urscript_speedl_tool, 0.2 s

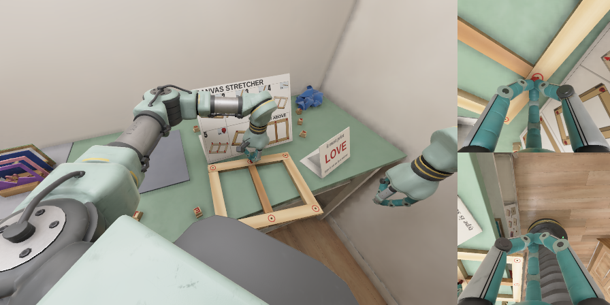R 454 468 226, -1 100 1, -20 1 -98, 0, tips 0 -6 146, 4 3 147, -5 3 147. L 97 520 437, 0 100 0, -97 0 24, 0, tips 0 9 147, 7 -4 147, -7 -3 147. Base. Head 27 48. Camera 1420, 0 75 66, 100 0 0

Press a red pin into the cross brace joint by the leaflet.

speedl(in_tool([0.000, 0.000, 0.000, 0.00, 0.00, 0.00]), a=5) # right
rq_move(169) # right
set_thumb([0.000, 0.000, 0.000]) # right
set_index([0.000, 0.000, 0.000]) # right
set_middle([0.000, 0.000, 0.000]) # right
speedl(in_tool([0.002, 0.001, 0.000, 0.00, 0.00, 0.00]), a=5) # left
rq_move(204) # left
set_thumb([0.000, -0.119, -0.085]) # left
set_index([-0.146, 0.084, -0.139]) # left
set_middle([0.144, 0.084, -0.139]) # left
set_base([0.000, 0.000, 0.00])
set_head([0.00, 0.00])
